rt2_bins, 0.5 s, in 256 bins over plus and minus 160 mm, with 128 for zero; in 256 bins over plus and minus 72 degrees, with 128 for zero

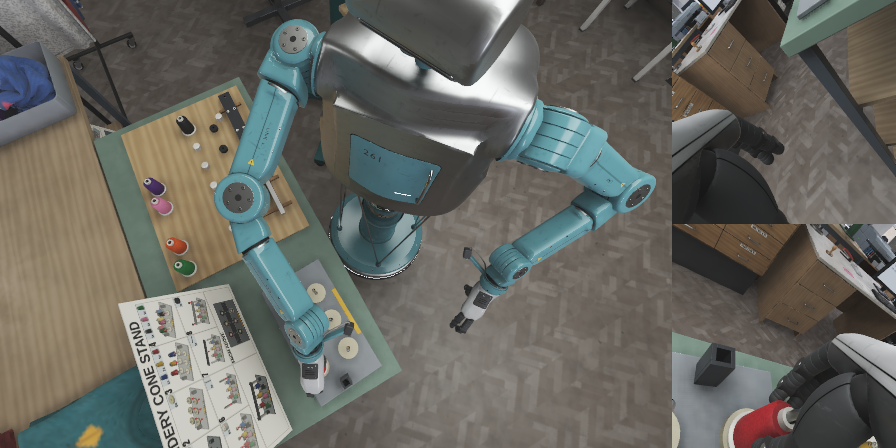R 601 25 73, 0 0 -100, 94 35 0, 31, tips 15 22 125, 22 67 126, 4 68 126. L 294 324 -14, 0 0 -100, -100 0 0, 96, tips 15 12 123, 21 -106 124, 4 -106 125. Base. Camera 477 44 928, -27 -15 -95, -41 91 -3

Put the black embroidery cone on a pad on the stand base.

0 126 123 167 128 128 129 120 128 120 128 128 139 128 128 137 128 128 128 128 128 128 128 0 128 128 128 128 128 128 128 128 128 128 128 128
